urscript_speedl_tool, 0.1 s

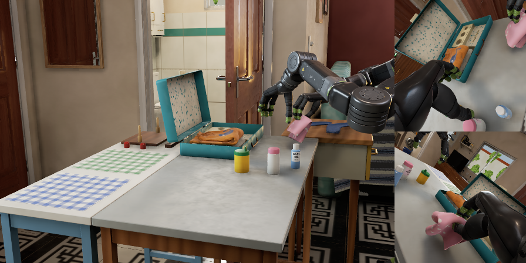R 407 338 1728, -51 84 -19, -79 -54 -29, 7, tips 17 36 124, 21 58 126, 5 58 125, -13 52 122, -28 53 109. L 272 281 1481, -4 100 7, 51 8 -86, 82, tips 14 2 124, 21 -95 125, 4 -95 125, -13 -96 122, -28 -97 106. Base. Camera 460, 0 22 98, 100 2 0

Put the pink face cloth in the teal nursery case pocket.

speedl(in_tool([-0.054, 0.031, -0.025, 0.02, 0.27, -0.44]), a=5) # right
rq_move(255) # right
set_thumb([0.000, 0.000, 0.000]) # right
set_index([0.000, 0.000, 0.000]) # right
set_middle([0.000, 0.000, 0.000]) # right
set_ring([0.000, 0.000, 0.000]) # right
set_little([0.000, 0.000, 0.000]) # right
speedl(in_tool([0.000, 0.000, 0.000, 0.00, 0.00, 0.00]), a=5) # left
rq_move(37) # left
set_thumb([0.000, 0.000, 0.000]) # left
set_index([0.000, 0.000, 0.000]) # left
set_middle([0.000, 0.000, 0.000]) # left
set_ring([0.000, 0.000, 0.000]) # left
set_little([0.000, 0.000, 0.000]) # left
set_base([0.000, 0.000, 0.00])
